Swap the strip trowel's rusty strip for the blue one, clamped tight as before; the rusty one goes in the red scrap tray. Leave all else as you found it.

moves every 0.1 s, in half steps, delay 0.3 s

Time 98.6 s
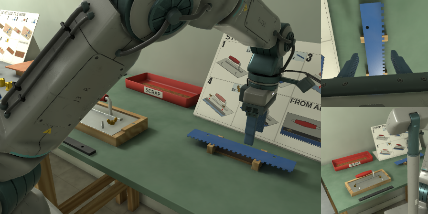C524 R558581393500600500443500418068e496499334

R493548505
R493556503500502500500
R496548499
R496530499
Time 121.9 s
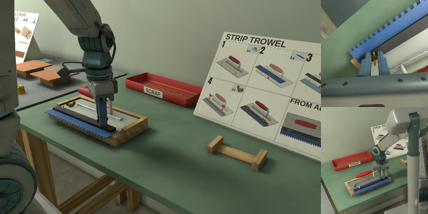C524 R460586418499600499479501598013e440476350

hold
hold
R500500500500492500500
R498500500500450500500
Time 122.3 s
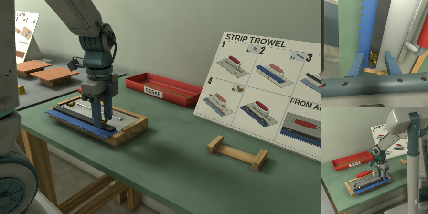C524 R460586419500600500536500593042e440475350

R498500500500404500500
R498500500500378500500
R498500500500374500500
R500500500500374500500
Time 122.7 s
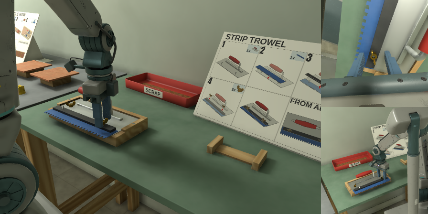C524 R460586418500600500503500600042e440475350

R500500500500374500500
R500498500500374500500
R500498500500374500500
R500498500500374500500
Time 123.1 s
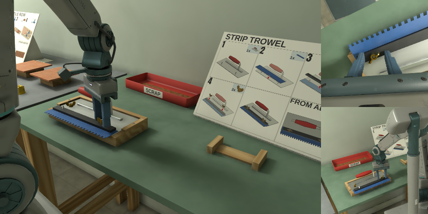C524 R460586418500600500424500565042e440475350

R500500500500374500500
R500500500500372500500e509500498
R500500500500372500500e509500498
R502500498500374500500e507500497
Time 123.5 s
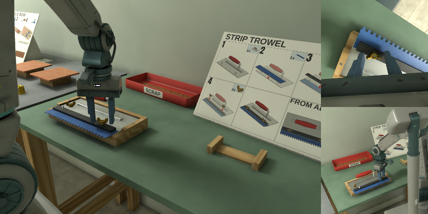C524 R460585418499600500402499482042e440475350

R498500500500390500466
R500500500500474500500
R500500500500564500500
R502500500500616498500
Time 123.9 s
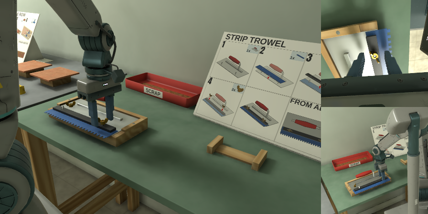C524 R460585418500600499450499413024e442476349

R502500500500626498500
R502500500500628500500
R502500500500628500500
R502500500500628500500
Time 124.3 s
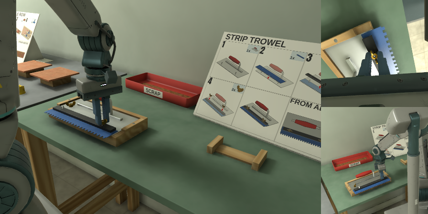C524 R460585418500600500409500458012e441476349

R500500500500626500500
R500500500500626500500
R500500500500626500500
R500500500500626500500
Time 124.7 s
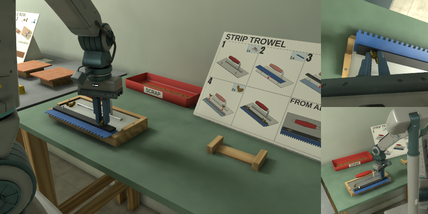C524 R460585418500600500411500546012e441476350

R500500500500626500500
R498500502500628500500
R498500502500620500530
R498500502500576498500
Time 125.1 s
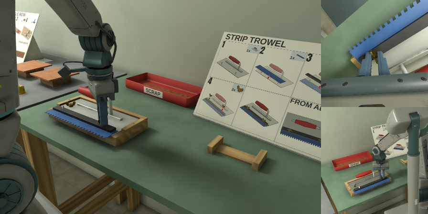C524 R460585418500600500480500598012e440476350

R500500502500530498500
hold
hold
hold
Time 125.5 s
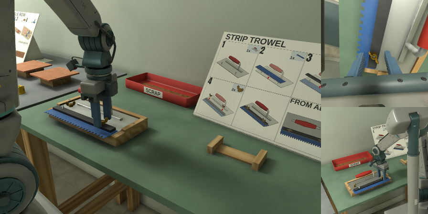C524 R460585419500600500536500593042e440476350

R500498498500450502500
R500498498500400502500
R500500500500376500500
R500500502500374500500
R500500502500374500500
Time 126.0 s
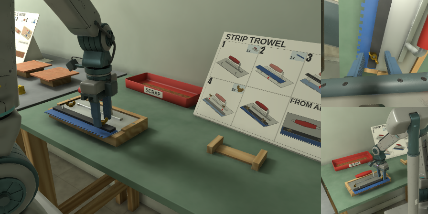C524 R460585418500600500514500599042e440476350

R500500500500374500500
R500500498500374500500
R500500498500374500500
R500500500500372500500
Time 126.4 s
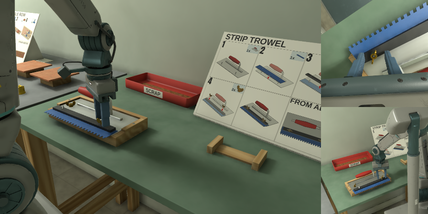C524 R460585419500600500432500573042e440476350

R498500500500372500500
R500500500500374500500
R502500498500374500500e511500498
R500500500500374500500e511500498
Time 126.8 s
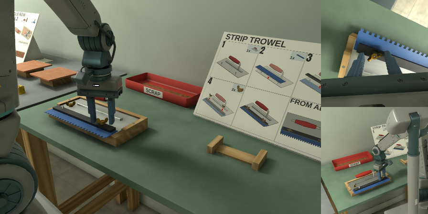C524 R460585419500600500400500492042e440475350

R502500498500390500465
R498500500500472500500
R500500500500564500500
R500500500500616500500
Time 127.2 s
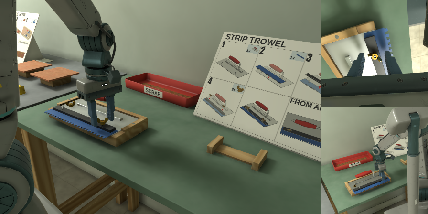C524 R460585418500600500443500418037e442475349

R500500502500628500500
R500500502500628500500
R500500502500626500500
R500500502500626500500
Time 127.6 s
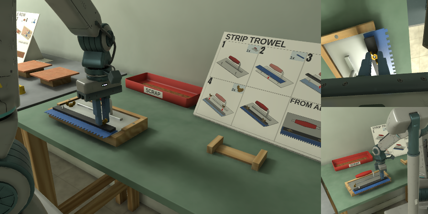C524 R460586418500600500414500449012e441475349

R500500502500626500500
R500500502500628500500
R500500502500628500500
R502500502500626500500
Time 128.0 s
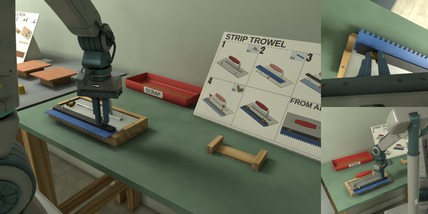C524 R460586418500600500406500535012e441475350

R502500502500626500500
R502500502500626500500
R502500502500618500530
R502500502500578500500
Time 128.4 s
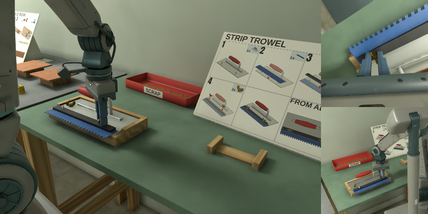C524 R460586418500600500469500595012e440475350

hold
hold
R500500498500492500500
R500500500500450500500
